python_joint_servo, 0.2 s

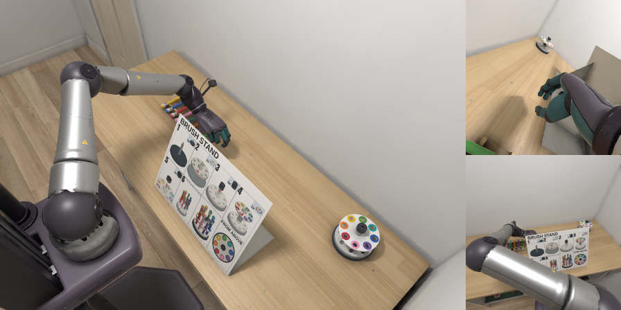R joints -59 75 -49 71 2 67 115, 573 148 929, 5 -23 -97, 9 -97 23, 21, tips 15 29 124, 24 65 125, 6 65 126, -10 40 66, -22 39 59. Torso joints 781. Base. Camera 114 -480 1836, 39 48 -79, 78 -63 0
arm.servo_j([-1.024, 1.309, -0.849, 1.239, 0.028, 1.174, 2.006])
arm.gripper.move(0.021)
arm.move_thumb(0.015, 0.029, 0.124)
arm.move_index(0.024, 0.065, 0.125)
arm.move_middle(0.006, 0.065, 0.126)
arm.move_ring(-0.010, 0.040, 0.066)
arm.move_little(-0.022, 0.039, 0.059)
torso.move(0.781)
base.move(0.000, 0.000, 0.000)

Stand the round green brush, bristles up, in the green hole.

arm.servo_j([-1.242, 1.296, -0.877, 1.402, 0.142, 0.948, 2.335])
arm.move_thumb(0.015, 0.029, 0.125)
arm.move_index(0.024, 0.065, 0.126)
arm.move_ring(-0.010, 0.040, 0.067)
arm.move_little(-0.021, 0.039, 0.059)
